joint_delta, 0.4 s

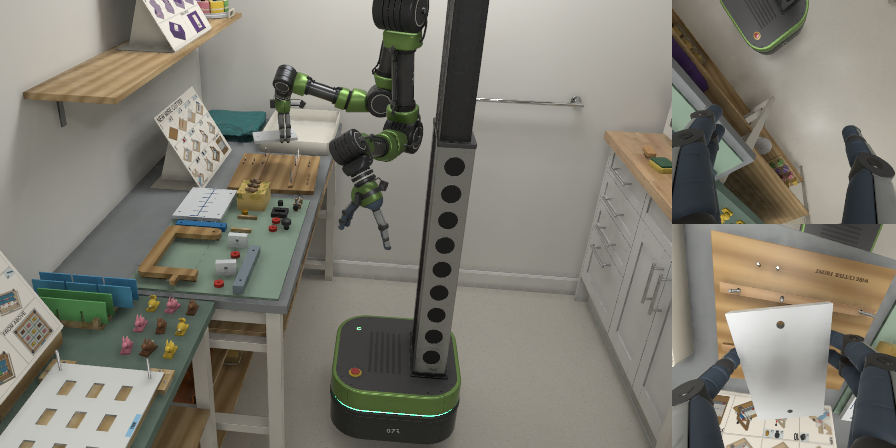R joints -1 0 106 -37 -93 -113, 478 -277 159, -1 2 -100, -29 96 2, 89, tips 0 -54 145, 12 52 147, -12 52 147. L joints 65 -18 125 -38 -98 -113, 137 487 168, 0 -6 -100, -78 62 -4, 126, tips 0 75 145, 12 -74 147, -12 -74 147. Torso joints 816. Base. Camera 111 1952 949, 6 -89 -46, -100 -9 3

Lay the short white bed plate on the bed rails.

R620518407490549558485t500526498i500477499m500479499 B500500500
